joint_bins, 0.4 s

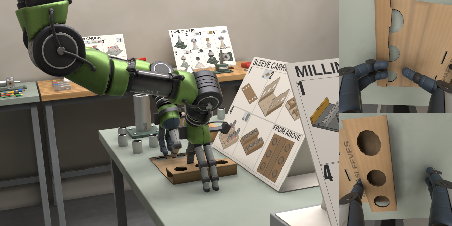R joints 1 -1 76 42 -75 83, 438 -160 864, 1 0 -100, -10 -100 0, 126, tips 0 -76 145, 12 74 147, -12 73 147. L joints -15 6 66 44 -71 84, 448 44 858, 0 -3 -100, -11 -99 3, 24, tips 0 20 127, 12 -21 129, -12 -20 129. Torso joints 845. Base. Camera -77 -1244 1284, 37 91 -21, 92 -39 -6

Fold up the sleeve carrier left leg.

128 128 128 128 128 128 238 128 128 128 128 128 128 128 128 128 133 125 136 125 120 129 66 128 128 128 128 127 129 128 126 129 128 128 128 128
